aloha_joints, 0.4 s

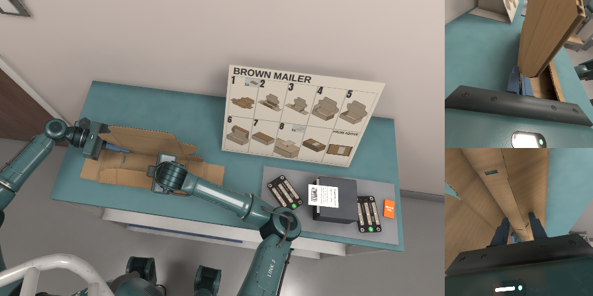R joints 64 21 -70 107 -123 78 -13, 451 42 51, 29 41 -87, -95 4 -30, 41. L joints 51 47 -57 74 133 -69 92, 515 165 36, 0 -92 -38, -100 1 -3, 3. Torso joints 356. Base. Camera 194 -191 938, 38 5 -93, 14 -99 0
[0.889, 0.821, -0.995, 1.292, 2.315, -1.212, 1.603, 0.02, 1.113, 0.369, -1.225, 1.874, -2.150, 1.368, -0.225, 0.37, 0.356, 0.000, 0.000, 0.000]

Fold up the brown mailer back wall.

[0.903, 0.819, -1.008, 1.301, 2.302, -1.226, 1.625, 0.00, 1.079, 0.467, -1.164, 1.988, -2.087, 1.324, -0.227, 0.36, 0.355, 0.000, 0.000, 0.000]
